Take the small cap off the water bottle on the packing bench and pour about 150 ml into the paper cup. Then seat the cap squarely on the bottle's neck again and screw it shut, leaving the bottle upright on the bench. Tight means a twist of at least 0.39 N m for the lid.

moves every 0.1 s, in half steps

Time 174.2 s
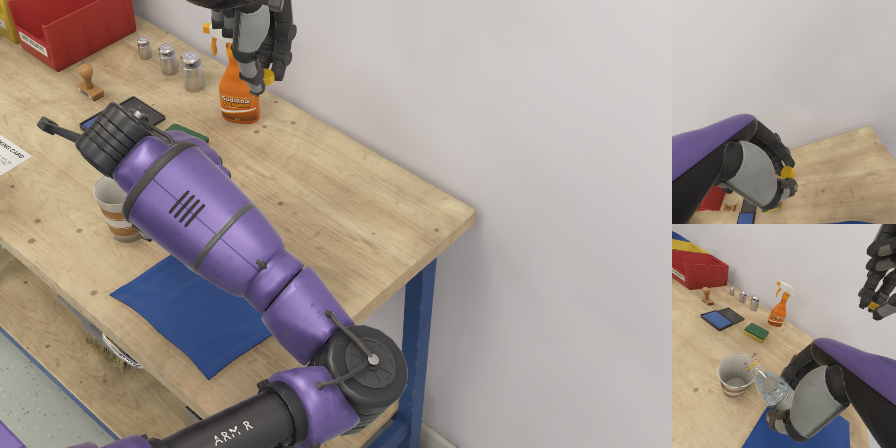C545 R423782535481598505555506583052t529543717i536622719m507620720r478617713l452618691e500754427 L467725561500600500464500407018t526441717i541395719m511397719r483425598l462427589e339673566

hold
hold
R498494498498500498500
R498494498496500496500
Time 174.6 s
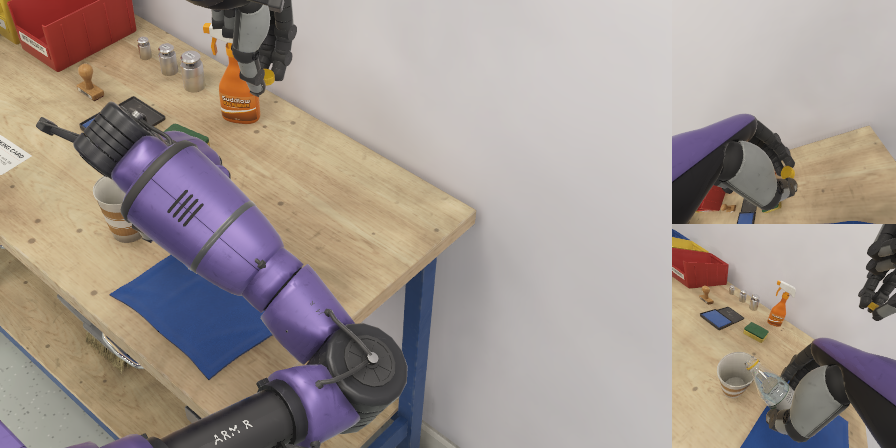C545 R423782535483598504555507583052t529543717i536622719m507620720r478617713l452618691e499753427 L467725561500600500464500407018t526441717i541395719m511397719r483425598l462427589e339673566

R500492496494500492500e499478510
R500490496491500489500e501456514
R500486496489500487500e501436518
R498484496489498485500e497422522
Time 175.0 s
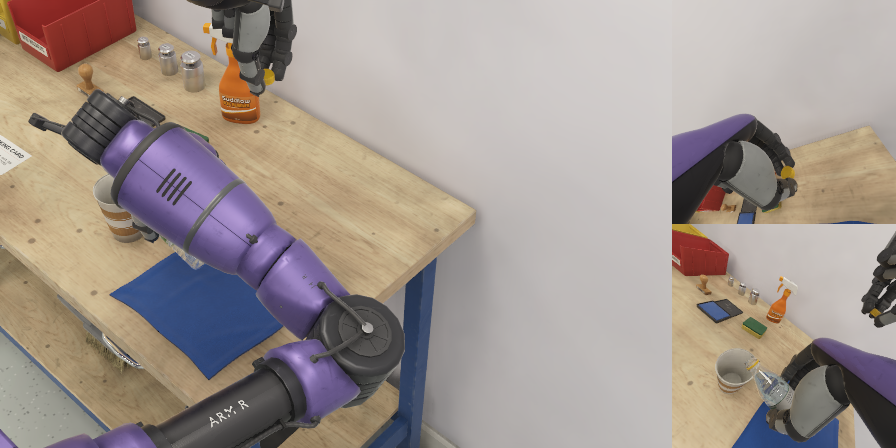C545 R424781534491600497556508582052t529543717i536622719m507620720r478617713l452618691e499743431 L467725561500600500464500407018t526441717i541395719m511397719r483425598l462427589e339673566

R498484496489498483500e495414522
R498482498489500483500e487414525
R498480498489500485500e483416523
R498478498489500485500e483420519
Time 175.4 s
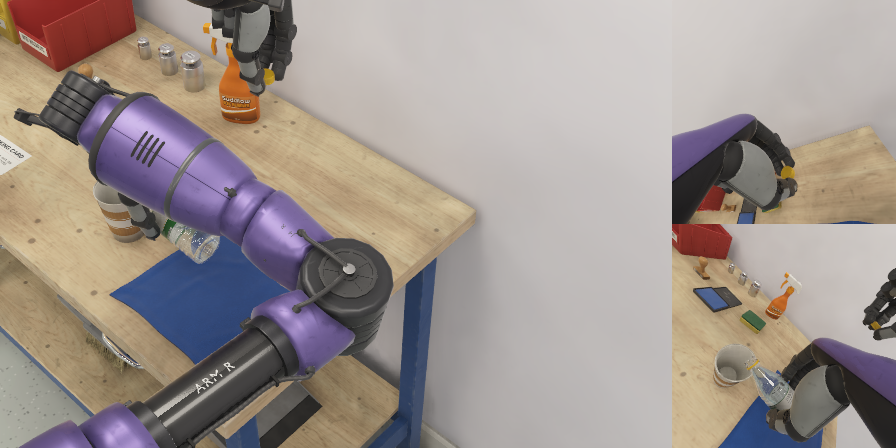C545 R425778533503599488557508582052t529543717i536622719m507620720r478617713l452618691e496723437 L467725561500600500464500407018t526441717i541395719m511397719r483425598l462427589e339673566

R498482498491500487500e485440515
R496482498493498490500e489454509
R498488498496500494500e494466502
R498488500498500496500e496472500
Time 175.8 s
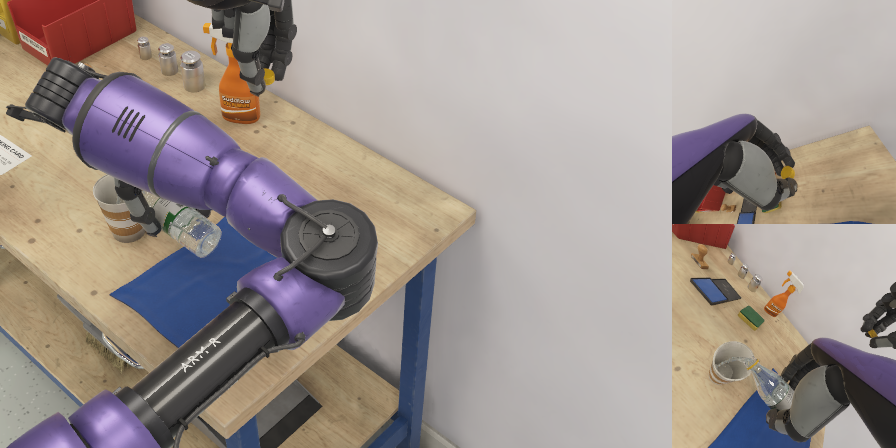C545 R425776533509598483558509581052t529543717i536622719m507620720r478617713l452618691e492710440 L467725561500600500464500407018t526441717i541395719m511397719r483425598l462427589e339673566

R496492498e500480498
R496492498500500498500e500478496
R498492498500500498500e500480496
Re500482496
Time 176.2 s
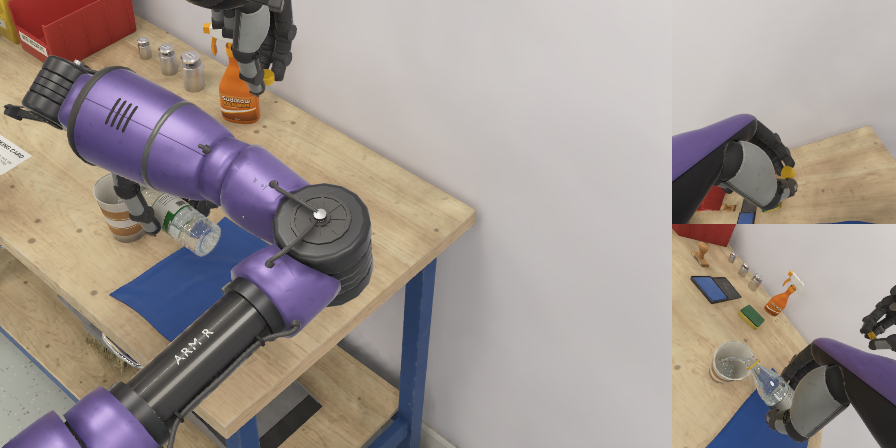C545 R425776533511598482557509581052t529543717i536622719m507620720r478617713l452618691e491703440 L467725561500600500464500407018t526441717i541395719m511397719r483425598l462427589e339674566

R498494500500500498500e500482496
R498490500500500498500e496478498
R496494496498500498500e498492500
R496492498e498500502
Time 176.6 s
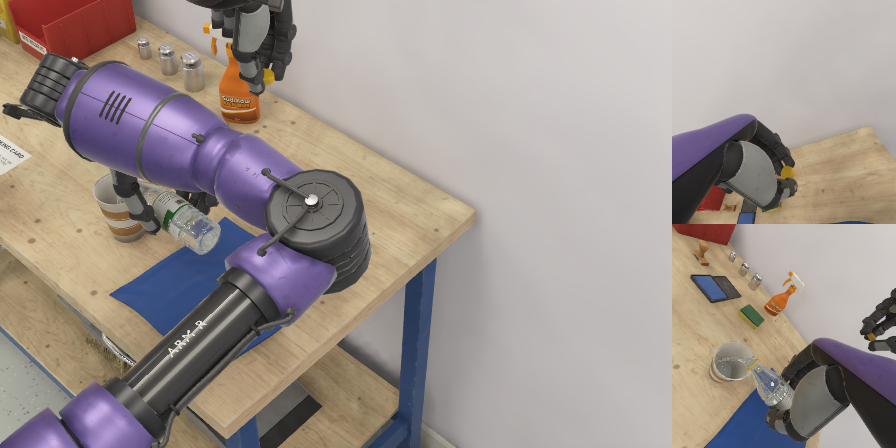C545 R425775533512597481557509581052t529543717i536622719m507620720r478617713l452617691e489697440 L467725561500600500464500407018t526441717i541395719m511397719r483425598l462427589e339673566

R498494498500500498500e500508502
hold
hold
hold
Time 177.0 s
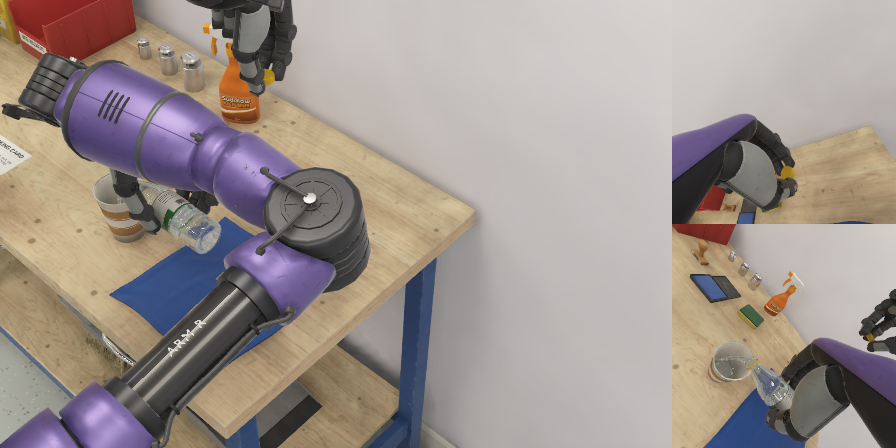C545 R425775533513597481558508581052t529543717i536622719m507620720r478617713l452617691e489697440 L467725561500600500464500407018t526441717i541395719m511397719r483425598l462427589e339674566

hold
R496496498
hold
hold
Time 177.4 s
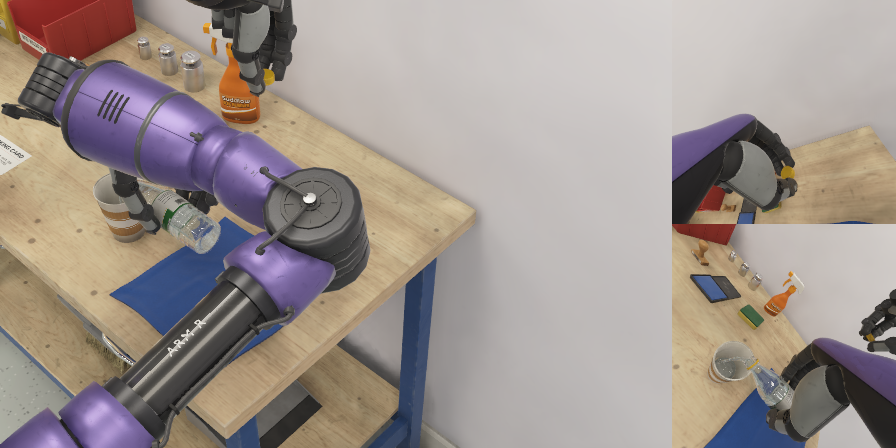C545 R425775533513597481558508581052t529543717i536622719m507620720r478617713l452617691e489697440 L467725561500600500464500407018t526441717i541395719m511397719r483425598l462427589e339673566

hold
hold
hold
hold
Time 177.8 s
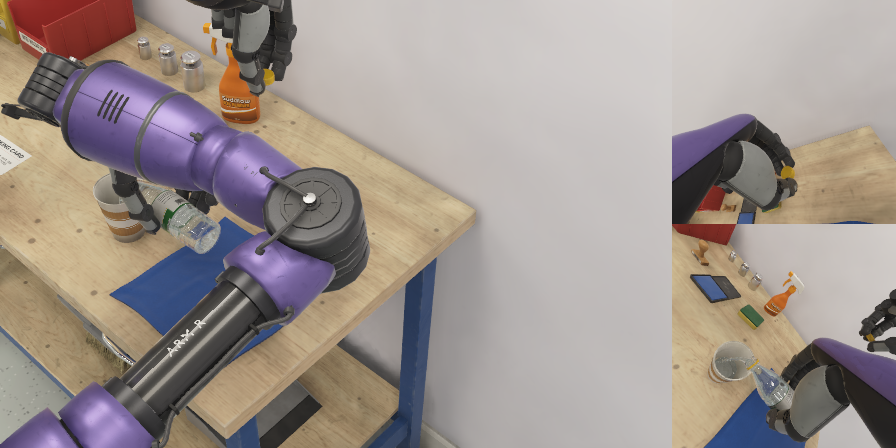C545 R425775533513597481558508581052t529543717i536622719m507620720r478617713l452617691e489697440 L467725561500600500464500407018t526441717i541395719m511397719r483425598l462427589e339674566

hold
hold
R498498498
hold
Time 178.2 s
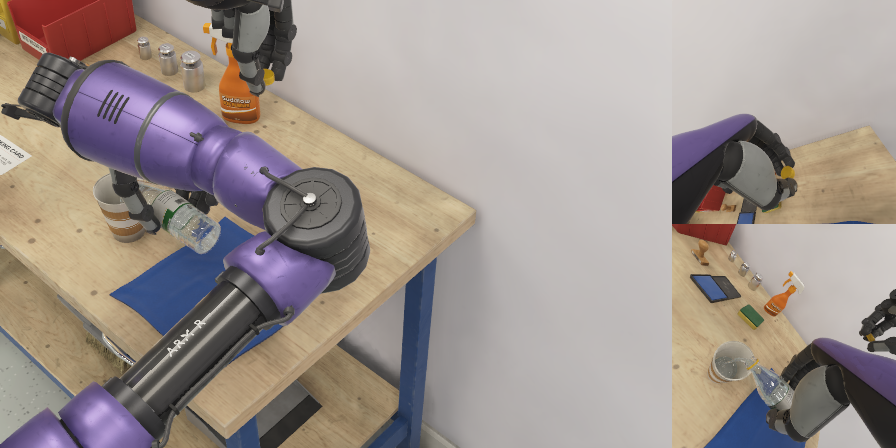C545 R425775533513597481558508581052t529543717i536622719m507620720r478617713l452617691e489697440 L467725561500600500464500407018t526441717i541395719m511397719r483425598l462427589e339673566

hold
hold
hold
hold
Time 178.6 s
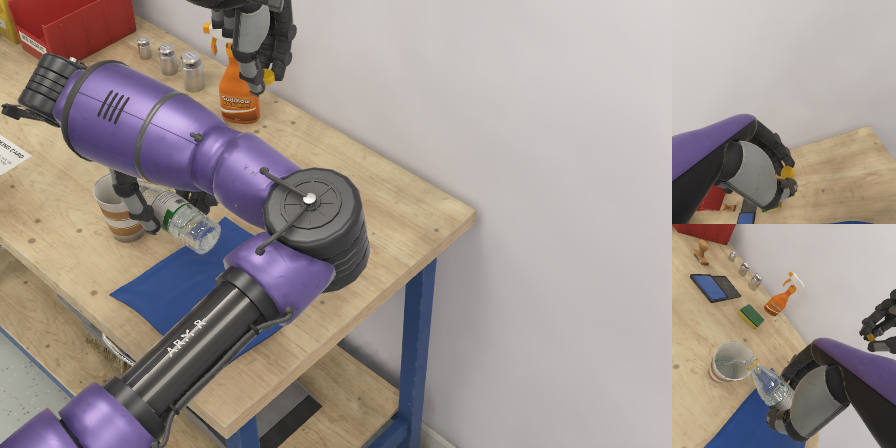C545 R425775533513597481558508581052t529543717i536622719m507620720r478617713l452617691e489697440 L467725561500600500464500407018t526441717i541395719m511397719r483425598l462427589e339674566

hold
hold
hold
hold
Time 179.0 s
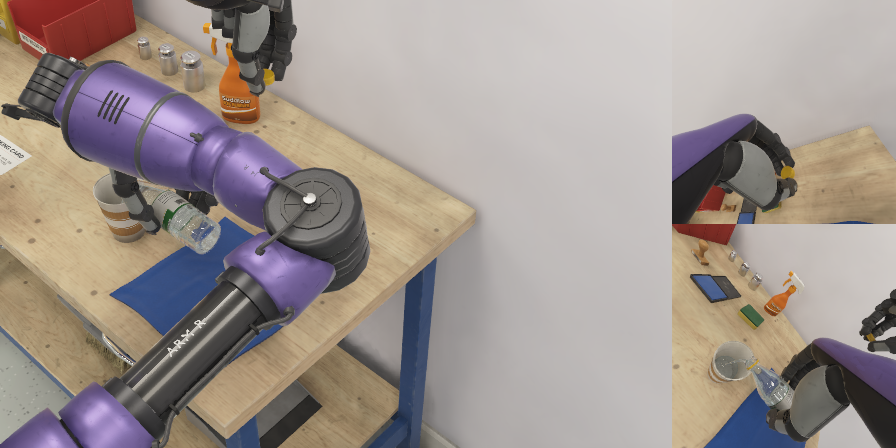C545 R425775533513597481558508581052t529543717i536622719m507620720r478617713l452617691e489697440 L467725561500600500464500407018t526441717i541395719m511397719r483425598l462427589e339674566

hold
hold
R498494498
R498494498498500498500
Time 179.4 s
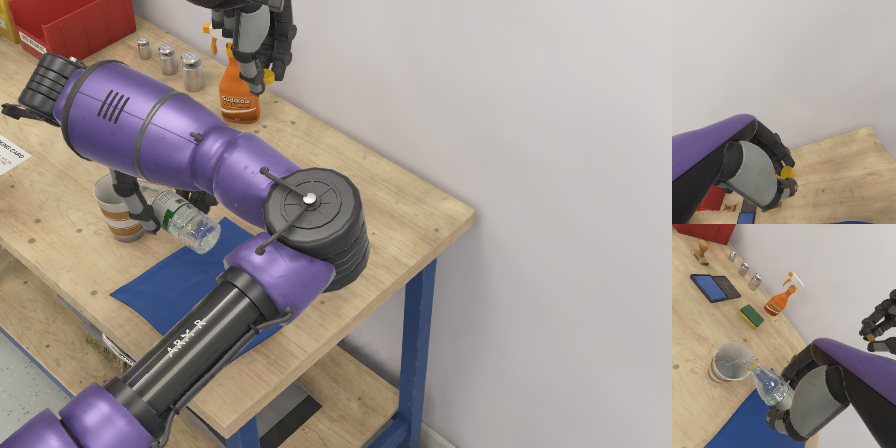C545 R425775533513597481558508581052t529543717i536622719m507620720r478617713l452617691e489697440 L467725561500600500464500407018t526441717i541395719m511397719r483425598l462427589e339674566

R498494498
hold
hold
hold
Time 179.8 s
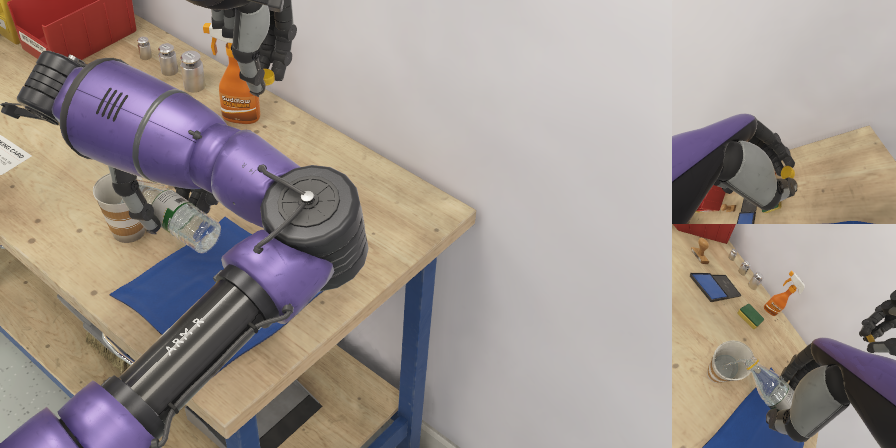C545 R425774533513597480558509581052t529543717i536622719m507620720r478617713l452617691e488696441 L467725561500600500464500407018t526441717i541395719m511397719r483425598l462427589e339674566

hold
hold
hold
hold
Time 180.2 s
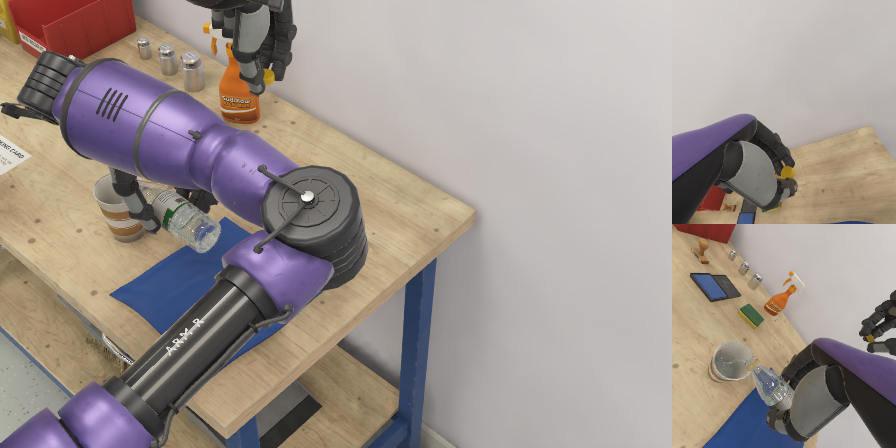C545 R425774533513597480558509581052t529543717i536622719m507620720r478617713l452617691e488696441 L467725561500600500464500407018t526441717i541395719m511397719r483425598l462427589e339674566

R498498498
R498502498502500504500
R498506496506500508500
R500510496511500511500
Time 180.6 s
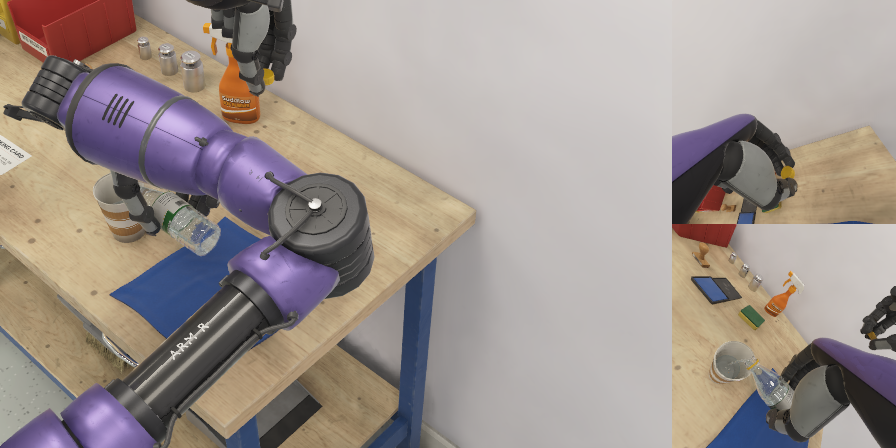C545 R425776533510598483557508582052t529543717i536622719m507620720r478617713l452617691e490698439 L467725561500600500464500407018t526441717i541395719m511397719r483425598l462427589e339673566

R500512496513500515500
R500512496513500519500
R500512498513500519500
R500512498511500517500
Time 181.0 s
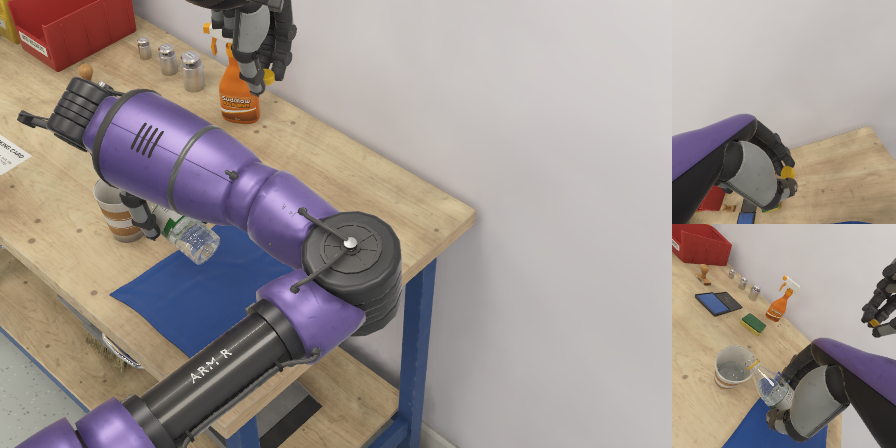C545 R424779533497600494556507583052t529543717i536622719m507620720r478617713l452617691e499706431 L467725561500600500464500407018t526441717i541395719m511397719r483425598l462427589e339674566

R498510498513502517500e536546462
R498508498513502519500e539552456
R504506496515504521500e541554447
R512508493517506521500
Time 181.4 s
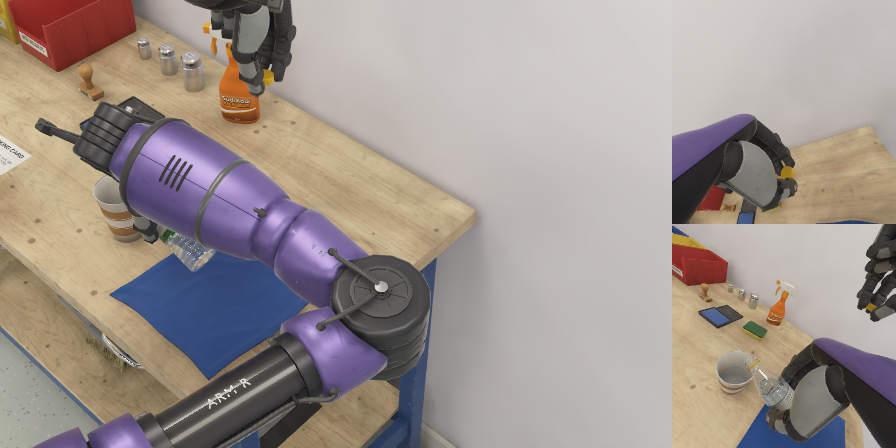C545 R424782534482598506556505583052t529543717i536622719m507620720r478617713l452617691e507715422 L467725561500600500464500407018t526441717i541395719m511397719r483425598l462427589e339673566

R528498494523508521500
R539500490523508523500
R558496491524510525500
R574496492524510525500
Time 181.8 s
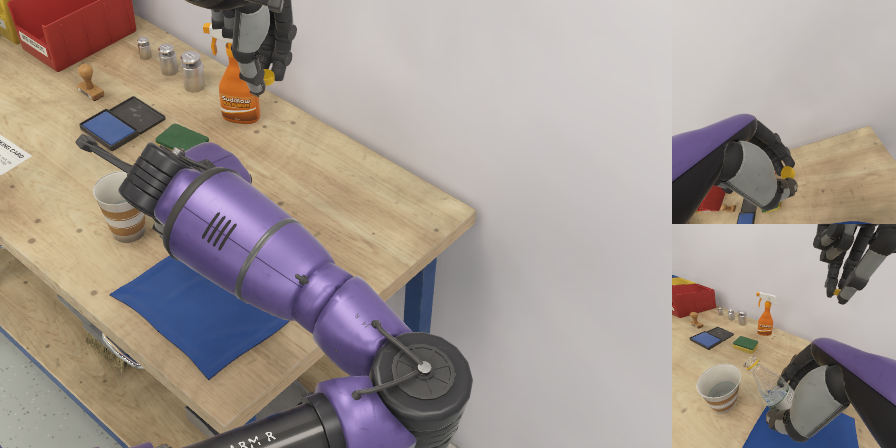C545 R433781534467591525561500580052t529543717i536622719m507620720r478617713l452617691e518728403 L467725561500600500464500407018t526441717i541395719m511397719r483425598l462427589e339673567

R588496495524510525500e541568375
R596496496526512525500e532564374
R604496498526512525500e521562381 Lt506460484i496523491m499516493
R606496500523512523500e512556393
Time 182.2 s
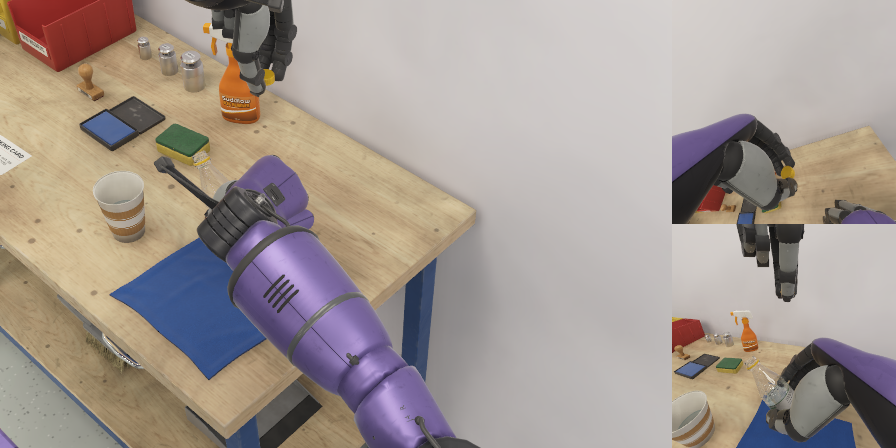C545 R454780535454578543566497575052t529543717i536622719m507620720r478617712l452617691e525741375 L467725561500600500464500407018t526441717i542395719m511397719r483425598l462427589e339673566

R606496500523512523500e504552404
R606498502525512523500e497550416 L498498496
R606502504525514523500e492552430 L506500494
R603502508527514522500e489552447 L515500489500496500500
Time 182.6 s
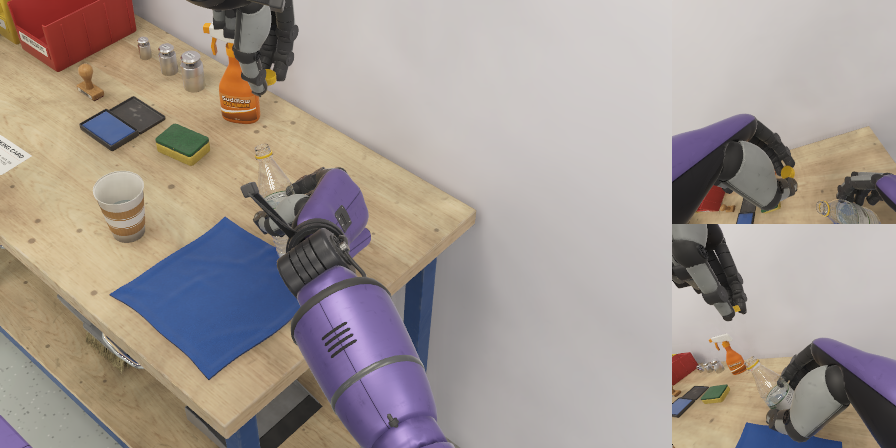C545 R476779538445560558570496571052t529543717i536622719m507620720r478617712l452617691e525750354 L468725560500600500464500407018t526441717i542395719m511397719r483425598l462427589e340673566

R595506508527516522500e486558463 L531504480500492502500
R587508511525516523500 L548506469500488500500
R577514509523516521500 L568514458502484500500
R567518510521514519500 L579524451504480500500
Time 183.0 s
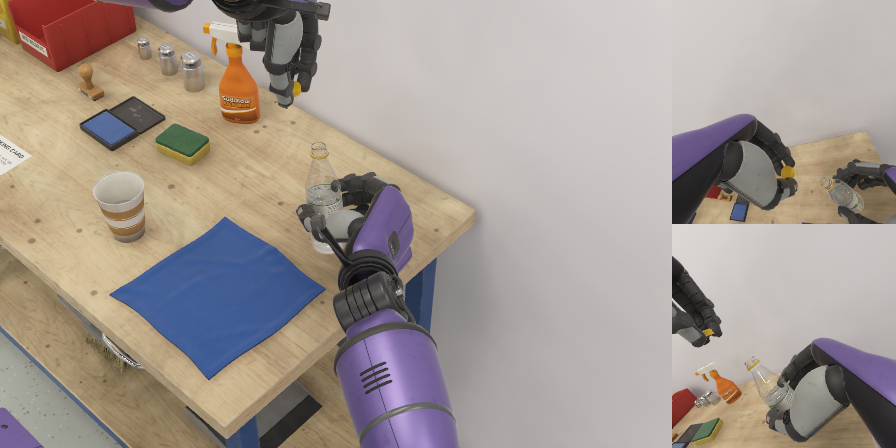C545 R493780541441539571576496565052t529543717i536622719m507620720r478617712l452617691e522759345 L480728554499600498475498403018t526441717i542395719m511397719r483425598l462427589e352674556

R549522507515512515500 L581538449504478500500e606532397
R534522506511510509500 L579548453504478496500
R516516503 L564554462506482494500
R506512502 L546558469506486494500
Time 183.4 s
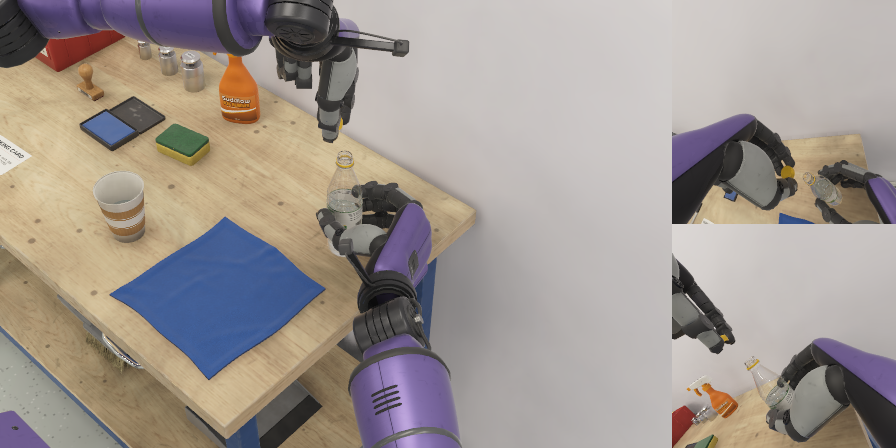C545 R501784542442530576578496562051t529543717i536622719m507620720r478617712l452617691e519768343 L496739545497600498490497401018t526441717i542395719m511397719r483425598l462427589e373680534

R500502502 L531550478506490494500
L517538487
L506520494
R496502500
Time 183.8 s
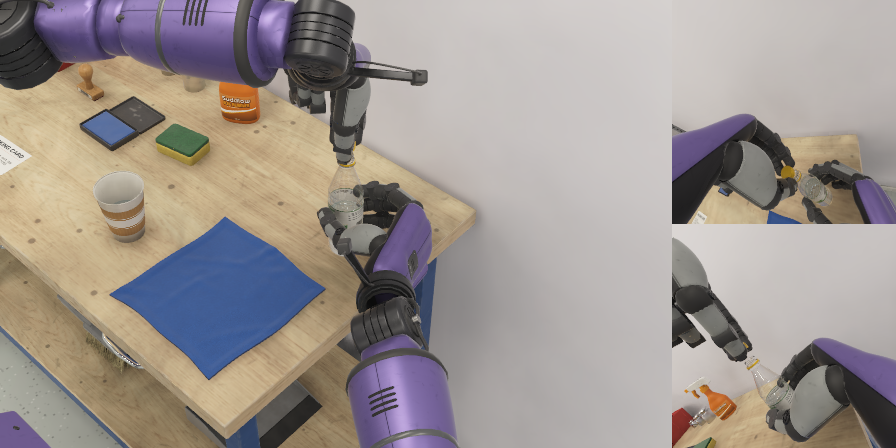C545 R501784543443530576579496561051t529543718i536622719m507620720r478616712l452617691e519770343 L500746543499600500493500400018t526441717i542395719m511397719r483425598l462427589e378686529

L496498498
R498502498500500502500 L498498498500500498500
L498500498
hold
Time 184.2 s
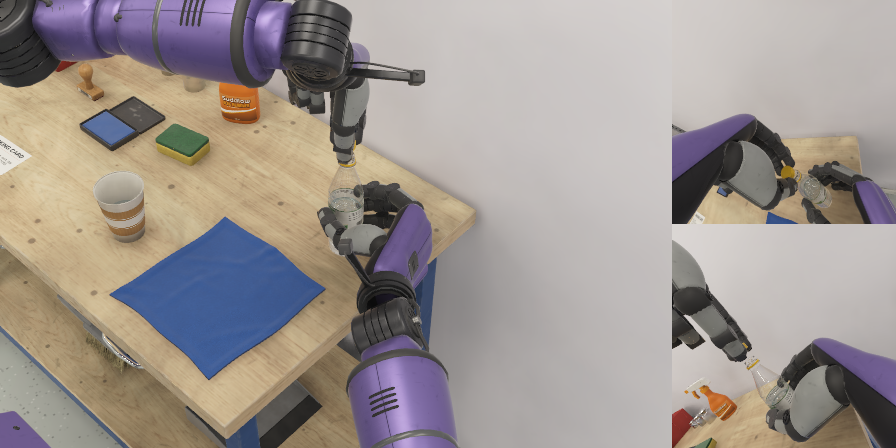C545 R501784543443530576579497561051t530543718i536622719m507620720r478616712l452617691e519770343 L500746543500600500493500400018t526441717i542395719m511397719r483425598l462427589e377686530

hold
L498502500
L498506502
L498512504
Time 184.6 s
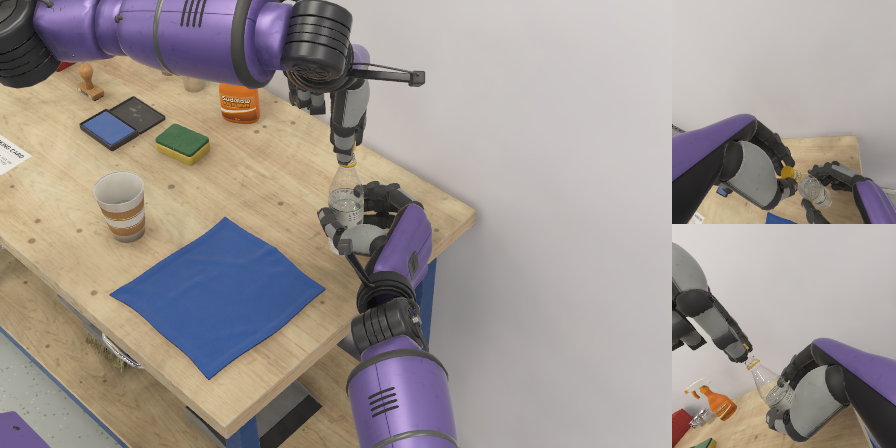C545 R501784543443530576579497561051t530543718i536622719m507620720r478616712l452617691e519770343 L501748543500600500493500400018t526441717i542395719m511397719r483425598l462427589e377686530

L496516504
L496520504
L498520502e511524491
L498516500500504500500e506518496
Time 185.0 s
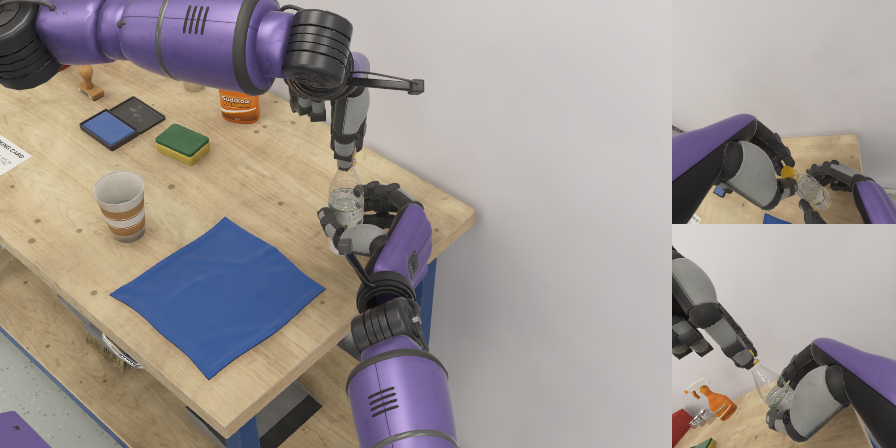C545 R501784543443530576579497561051t530543718i536622719m507620720r478616712l452617691e519770343 L501752544500600500493500400018t526441717i542395719m511397719r483425598l462427589e377688532

L496510498500508500500
L496508498500518500500
L498510500498528500500
L496506500498536500500
